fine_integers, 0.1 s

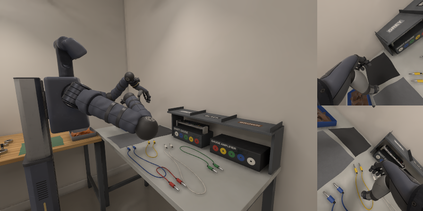R 433 -136 150, 0 0 -100, 98 19 0, 67, tips 15 7 124, 21 89 126, 4 90 125, -12 88 122, -27 89 109. L 557 51 287, 1 0 -100, -100 3 -1, 67, tips 15 -7 124, 21 -89 126, 4 -90 125, -12 -88 122, -27 -89 109. Base. Camera -33 -955 432, 58 80 -15, 81 -59 -2
43267,-13619,15046,-20053,-24180,-12,6714,1524,707,12435,2099,8870,12556,402,8973,12535,-1246,8812,12172,-2720,8895,10924,55677,5119,28677,-21827,22517,-46,6714,1534,-708,12435,2101,-8870,12556,406,-8974,12535,-1246,-8770,12161,-2720,-8895,10924,0,0,0

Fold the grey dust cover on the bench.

43257,-13019,14831,-20053,-24166,3,4723,1624,2507,12335,2099,7870,12556,402,8273,12535,-1244,8449,12171,-2792,8705,10892,53765,7871,27062,-21681,22761,28,4723,1634,-2508,12335,2101,-7870,12556,405,-8274,12535,-1245,-8519,12160,-2793,-8705,10892,20,-1,-1
